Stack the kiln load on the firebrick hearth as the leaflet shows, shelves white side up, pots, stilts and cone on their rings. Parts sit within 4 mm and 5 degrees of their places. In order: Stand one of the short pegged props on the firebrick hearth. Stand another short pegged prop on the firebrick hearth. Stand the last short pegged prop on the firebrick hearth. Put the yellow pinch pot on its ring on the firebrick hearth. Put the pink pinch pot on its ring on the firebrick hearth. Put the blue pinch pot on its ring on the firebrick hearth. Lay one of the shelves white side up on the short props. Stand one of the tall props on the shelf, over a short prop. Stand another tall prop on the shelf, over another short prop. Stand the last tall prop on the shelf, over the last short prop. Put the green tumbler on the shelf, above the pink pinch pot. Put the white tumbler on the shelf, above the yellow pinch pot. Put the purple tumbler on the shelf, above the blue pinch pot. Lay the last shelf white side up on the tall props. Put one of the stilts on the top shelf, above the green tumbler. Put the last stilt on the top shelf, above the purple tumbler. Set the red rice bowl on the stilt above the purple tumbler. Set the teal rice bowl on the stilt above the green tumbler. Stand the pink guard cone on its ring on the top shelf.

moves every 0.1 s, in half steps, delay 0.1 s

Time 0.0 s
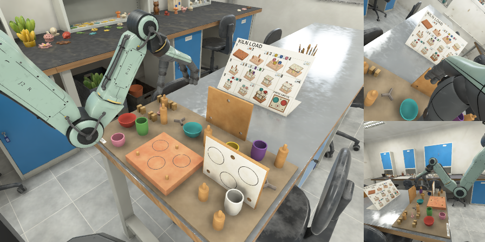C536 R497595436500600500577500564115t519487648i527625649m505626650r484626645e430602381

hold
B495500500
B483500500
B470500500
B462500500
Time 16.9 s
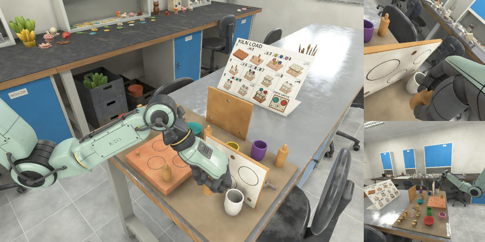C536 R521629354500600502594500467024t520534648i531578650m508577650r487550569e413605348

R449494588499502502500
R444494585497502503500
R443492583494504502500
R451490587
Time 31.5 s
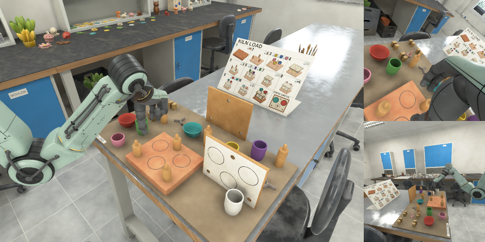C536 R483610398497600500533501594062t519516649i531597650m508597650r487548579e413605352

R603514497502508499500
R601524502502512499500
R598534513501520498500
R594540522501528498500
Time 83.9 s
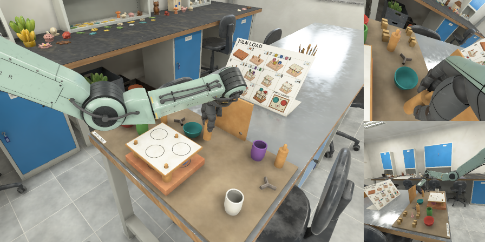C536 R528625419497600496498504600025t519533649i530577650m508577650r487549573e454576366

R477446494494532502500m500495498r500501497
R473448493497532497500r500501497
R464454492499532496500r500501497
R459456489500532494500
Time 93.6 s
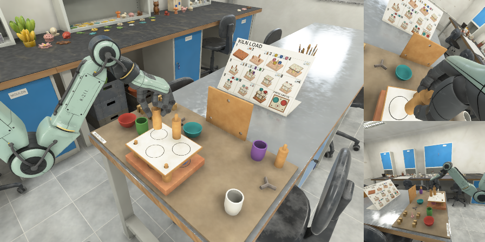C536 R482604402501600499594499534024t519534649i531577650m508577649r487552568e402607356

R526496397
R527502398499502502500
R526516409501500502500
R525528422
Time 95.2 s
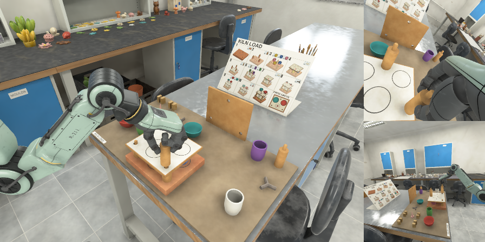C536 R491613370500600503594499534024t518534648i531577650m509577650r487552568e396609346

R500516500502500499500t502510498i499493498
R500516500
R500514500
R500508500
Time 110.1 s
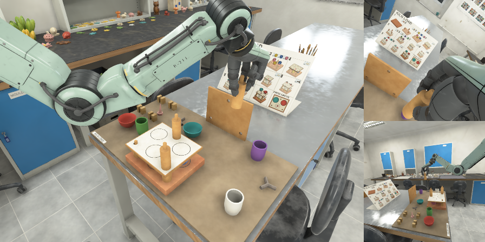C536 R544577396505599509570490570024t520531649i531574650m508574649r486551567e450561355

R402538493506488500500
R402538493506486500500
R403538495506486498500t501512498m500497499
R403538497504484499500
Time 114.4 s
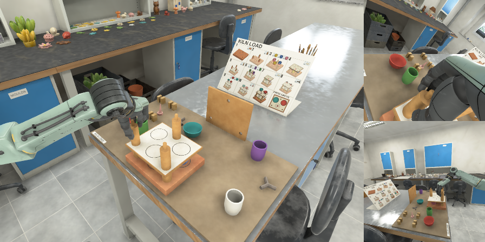C536 R463617399500599513518487597041t519524649i531584650m508584650r486550572e381589344

Rt500503500r500499506
Rr501498504
Ri500499500
hold
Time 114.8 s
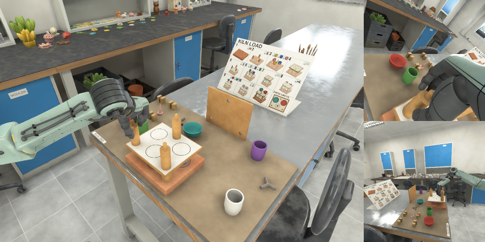C536 R463617399500599513518487597040t519527649i531585650m508585650r487549579e381589344

Rr500500501
hold
R500496500
R500480500
R500460500t500498500i500503500m500503500
R502436499t500494500i500507500m500506500
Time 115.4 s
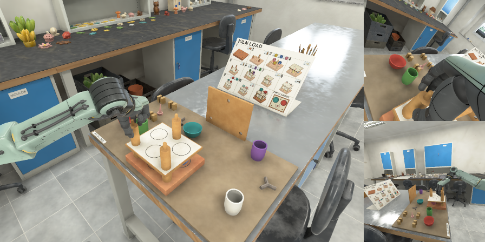C536 R463615399500599513518487597039t519527649i531585650m508585650r487548580e382589344

R497418503498498501500t500491500i500510500m500509500
R482412516t500491500i500509500m500508500
R464428533494496502500
R457478560492496502500
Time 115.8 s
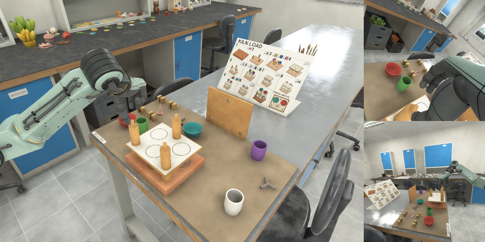C536 R460597401501599512517488598058t519518649i531595650m508595650r487548580e389589347

R463528580492498500500m500501500
R486556581491500498500
R512568576493502498500
R525570572495504497500
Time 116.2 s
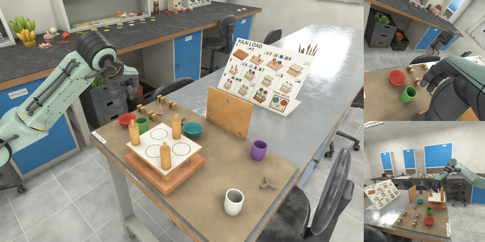C536 R455603417501600504516496599061t519516649i531596650m508596650r487548580e389589349

R529568571497504497500
R524566574498502499500
R517566572
R509570558500500500500
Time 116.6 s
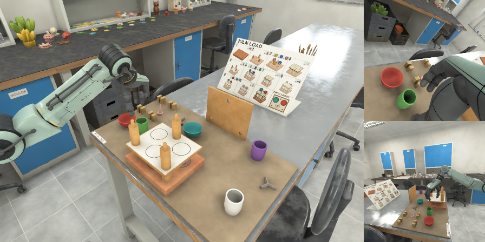C536 R460618433501600500518500598061t519516649i531596650m508596650r487548580e394588355

R502572537501500502500
R501558516
R501538502
R499518498
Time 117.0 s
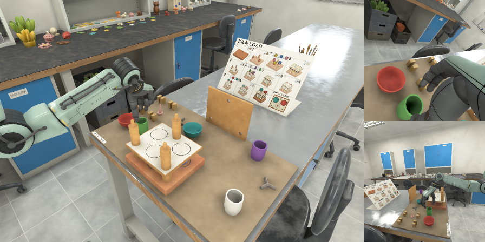C536 R461630440499600499518501598061t519516649i531596650m508596650r487548580e395587356

hold
hold
R500512500
R500524500
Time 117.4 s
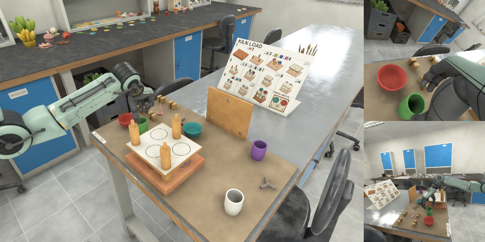C536 R461632440500600500518500598061t519516649i531596650m508596650r487548580e395587356

R498532501
R498536499502498499500t500502500i500498500m500498500
R500532500t500506500i500495500m500495500
R502524499m500495500
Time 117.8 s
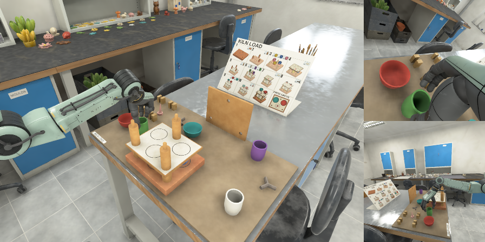C536 R460639440500600500517500598061t519516649i531596650m508596650r487548580e394588355

R500512500i500495500m500495500
R500504500t500504500i500495500m500495500
Ri500495500m500495500
Rt500499500i500496500m500495500
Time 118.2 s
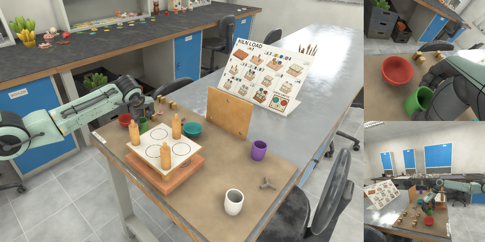C536 R461642440500600500517500599049t519522649i531590650m508589650r487548580e394588355

Ri500496500m500495500
Ri500496500m500499500
Ri499496500m500501500
Rt500502500i499500500m500499500
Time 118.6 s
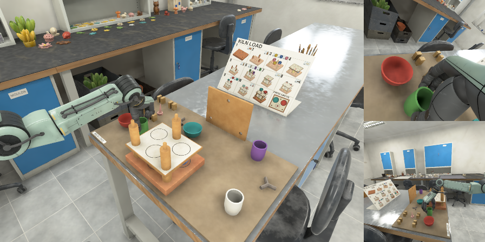C536 R461642440500600501517499599046t519520649i531585650m508585650r487548580e394588355

R499496498t501507499i499499500m500496499r500500499
R500482500t501511498i500497499m500494498r500500496
R502462499t501512498i500495499m500494498
R513438486t500510499r500500496
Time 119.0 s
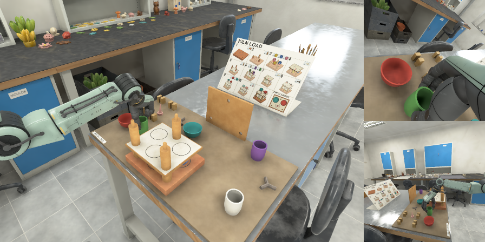C536 R461639440500600501517499598043t520522648i531585650m508585650r487549578e394588355

R526424469t500510499i499495499m499494498r500500497
R539420455r500500497
R546424445500498500500r500500497
R548430436499500498500m500494499r500501497
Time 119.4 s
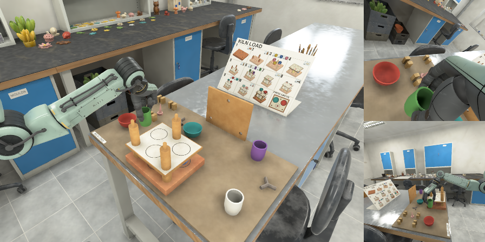C536 R468621431501600501517498599043t519522649i530584650m508584650r487549573e398587355

R551438431
R551464427498502501500r500501497
R551492427497502503500
R536516446497500503500r500501497
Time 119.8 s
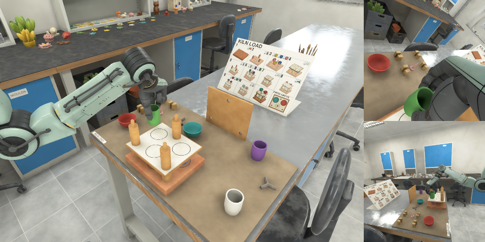C536 R479613415501600501518499598043t519522649i530584650m508584650r487550570e404586354

R519526472
R507520490
R501506498498500501500i500495499r499501499
hold
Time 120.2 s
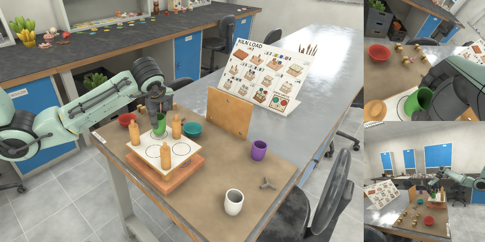C536 R482617412500600501518499598043t519522649i530584650m508584650r487551568e405586353

hold
R501506502
R499514502499500498500
R498516501
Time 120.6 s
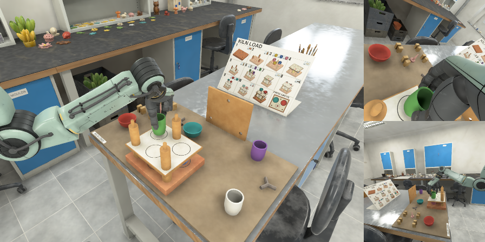C536 R482618412500600500518500598043t519522649i531584650m508584650r486551567e405586353

R498514501t500508499i500497500m500496499
Rt500503500i500499500m500498500
Rt500499500i500501500m500501500
R500500500
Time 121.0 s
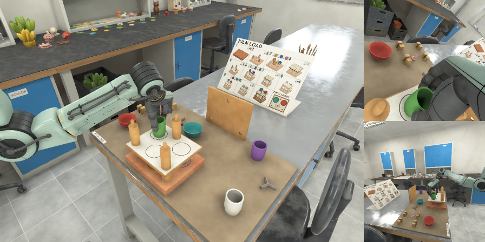C536 R482620412501600500518500598044t519521649i531584650m508585651r486551567e404586353

Rt500499500i500501500m500501500
Ri500501500m500501500
Rt500497500i500503500m500503500
Rt500494500i500508500m500508500r500499503
Ri500509500m500509500r500499506
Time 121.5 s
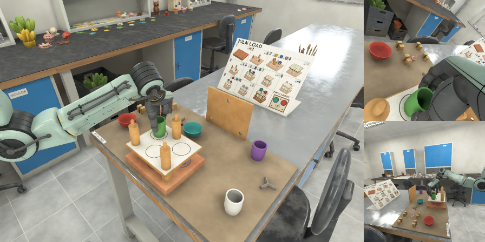C536 R482620412501600500518500598052t519518649i531588650m508589650r486551568e403586353

Rt500498500m500507499r500499506
Rt500501500r501499507
Rr501499506
Rr500499505
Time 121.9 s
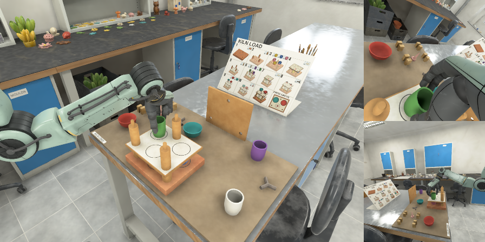C536 R482620412501600500518500598060t519516649i531595650m508596650r486550575e403586353

Rt500501500r500499503
hold
hold
R500482500
R500460500t500499500i499501500
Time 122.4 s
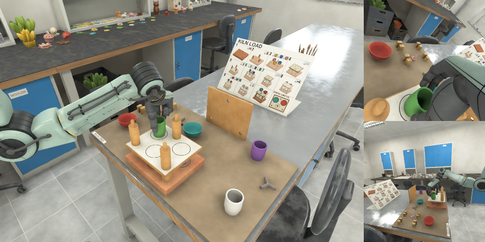C536 R482620412501600500518500598059t519517649i531595650m508596650r487548579e403586353

R503434497
R511418488500498500500i500501500
R535428465
R562450440500498500500
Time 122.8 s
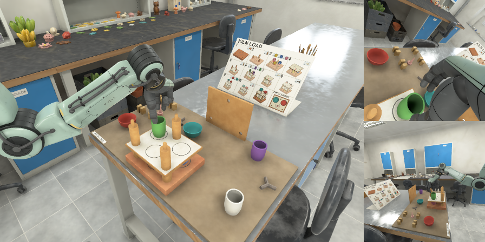C536 R483607411501600500517500598060t519516649i530596650m508596650r487548579e408585354

R575474428
R578492425
R576504424498504501500
R572512427498510501500
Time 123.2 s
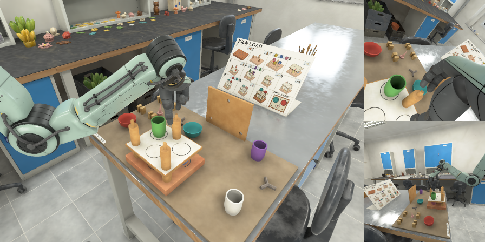C536 R500600394501600501517499599061t519516649i531596650m508596650r487548579e424579350

R568522428498520501500
R566532426498526501500
R562542428499532502500
R559550431499536502500
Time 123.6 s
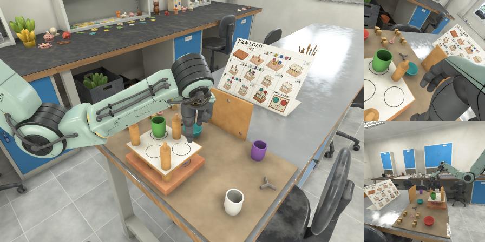C536 R515606378499600500532500595061t519516649i531596650m508596650r487548579e430576344

R558554433498532501500
R559554433498528499500
R559554433497526497500
R560554434499522496500
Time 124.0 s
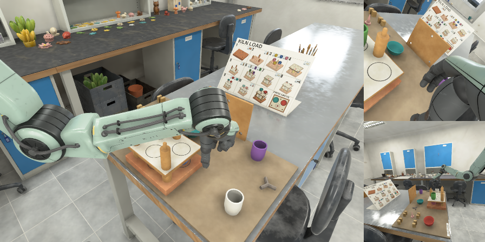C536 R526616364497600500551502586061t519516649i531596650m508596650r487548579e433574341

R557552438498518494500
R551548446498514494500
R535542463499510496500
R519532480499506496500
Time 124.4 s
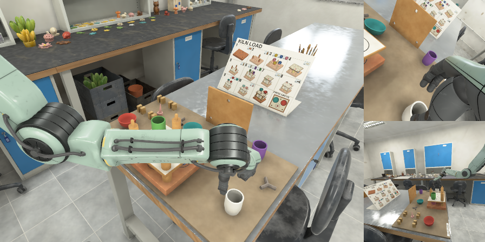C536 R539628350498600500563501578061t519516649i531596650m508596650r487548579e440569335

R508518493
hold
hold
hold
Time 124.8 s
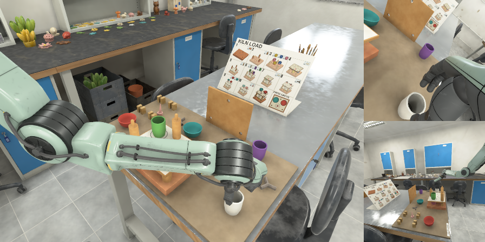C536 R542632348499600500565500576061t519516649i531596650m508596650r487548579e442568334

R500512500
R500524500
R498532501
R500534500499500498500t500502500i500498500m500499500
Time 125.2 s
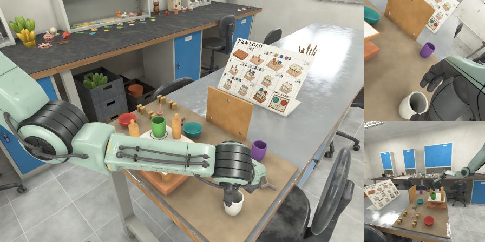C536 R542635348500600500564500576061t519516649i531596650m508596650r487548579e442568334

R500532500t500505500i500495500m500495500
R498524501
Rt500505500i500495500m500495500
R500502500t500504500i500495500m500496500
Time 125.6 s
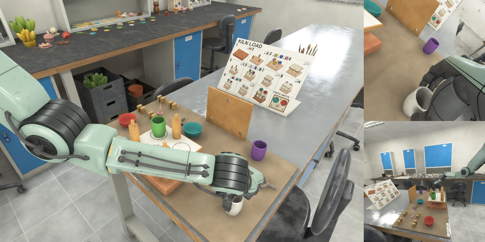C536 R542642348500600500564500576052t519520649i531591650m508591649r487548579e443567334

Rt500504500i500495500m500496500
Rt500504500i500495500m500496500
Rt500499500i500495500m500496500
Ri499500500m500496500
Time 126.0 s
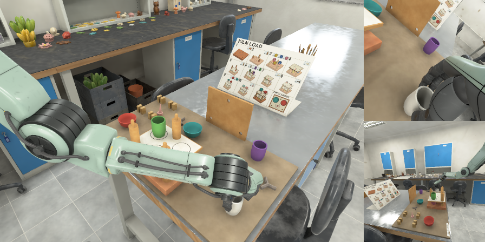C536 R542642348500600500564500576045t519523649i531587650m508587650r487548579e443567334

Rt500504500i499499500m500499500
Rt501510499i499498500r500500498
R500498500t501514498i500495499m500498499r500500496
R499482498t501512498
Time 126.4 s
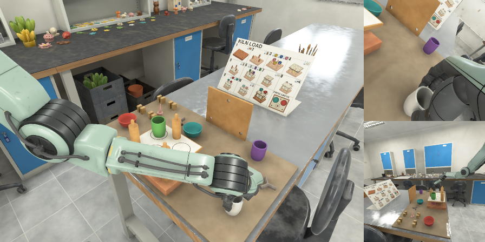C536 R542642348500600500564500576044t520523649i530587650m508587650r487548578e443567334

R499462502t500511498i500492498m500494498r500500496
R488446522501498502500r500500497
R470444546501496502500i499493499r500500497
R455460567499496502500t501511498r500501497
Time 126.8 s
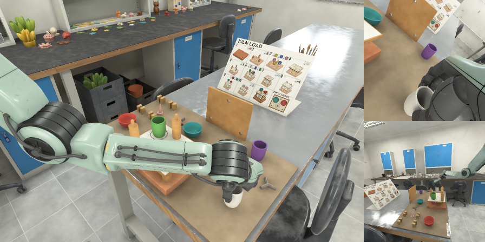C536 R540633351500600500564500577043t519524649i531586650m508586649r487548573e440569335

R445480583499496502500
R442482586r500501497
R440470580
R441452569502500499500r500501497
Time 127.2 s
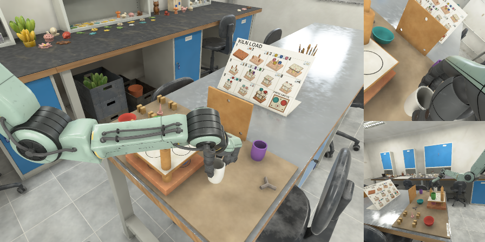C536 R526626370500600499562501578043t519524649i531586650m508586649r487550570e426578344

R442440559503502497500
R437434550503502497500
R431436541501502498500t502512498r500501499
R421446536502502499500
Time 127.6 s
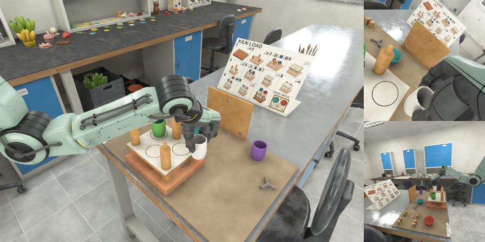C536 R514614381503600500563498577043t519524649i531586650m508586649r487550568e417582347

R411460530502502501500
R402478522
R399498519499500504500
R408524514500500506500
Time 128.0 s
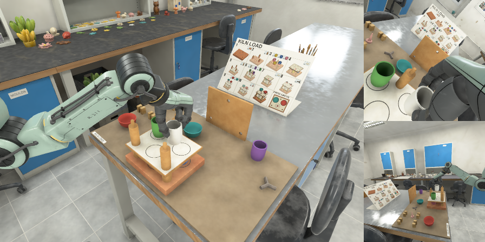C536 R491607387503600500565498576043t520524649i531586650m508586649r487551567e398588347

R428544509500500506500
R458546506
R484538503
R498522501501498502500
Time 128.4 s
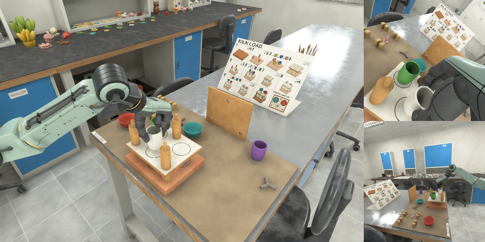C536 R480615389501600500565500576043t520524649i531586650m508586649r487551567e386589345

R500508500
hold
hold
R498506499
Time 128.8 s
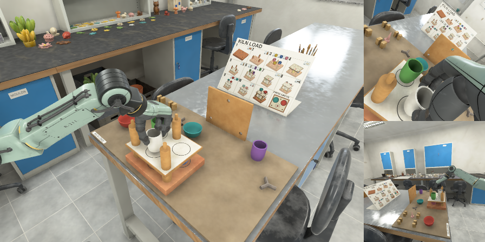C536 R480617389500600500564500577043t520524649i531586650m508586649r487551567e386589345

R497514497
R499516496502500499500
R499514498t501509499i499495499m500496499
R500508500t500503500i500498500m500499500
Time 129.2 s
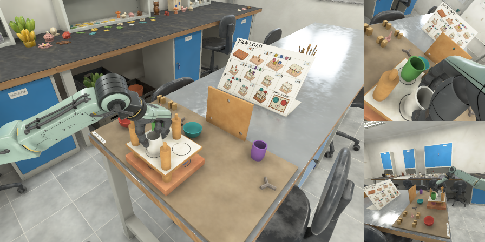C536 R480620388500600501564499577043t520524649i531586650m508586649r487551567e384589345

Rt500499500i500501500m500501500
hold
Rt500499500i500501500m500501500
Ri500501500m500501500
Rt500497500i500503500m500503500
Rt500493500i500508500m500507500r500499504
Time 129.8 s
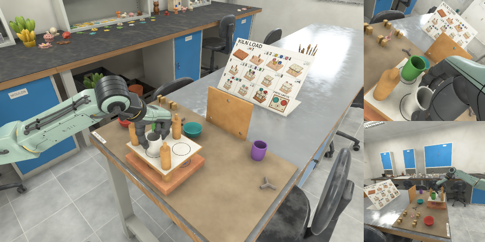C536 R480620388500600501564499577047t519522649i531588650m508588650r487551567e384589345

Rt500494500r500497507
Rt500497500m500505500r500497508
Rr500499507
Rt500501500r500500505
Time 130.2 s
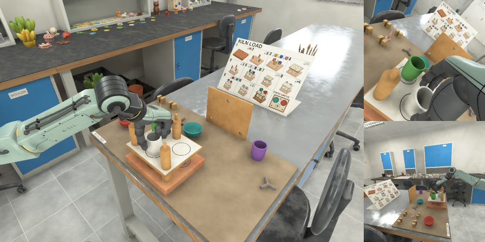C536 R480620388500600501564499577060t519516649i531595650m508595650r487548575e384589345

Rr500500504
hold
hold
R498482501
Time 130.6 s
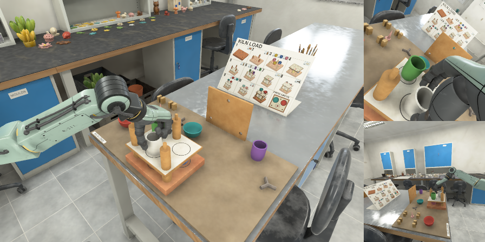C536 R480620388500600501564499577059t519517649i531595650m508595650r487548579e384589345

R500462500t500499500m500501500
R511448501500502500500
R527446500498504501500
R559460502499506502500
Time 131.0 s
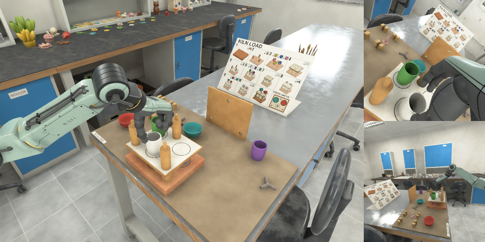C536 R483610388501600501565499576060t519516649i531595650m508596650r487548579e390589346

R589474505499508502500
R606484506498512501500
R608488506499514498500
R606494506501516498500
